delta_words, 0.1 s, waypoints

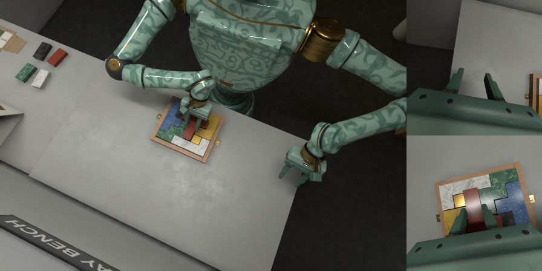R -35 896 320, -19 89 -42, -91 -1 41, 34. L 299 803 97, -24 87 -43, -88 0 48, 47. Base. Camera 1823, 1 96 30, 100 -1 0

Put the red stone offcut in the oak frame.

R down 6 ccw 1 close 10 L down 1 near 1 B500500500
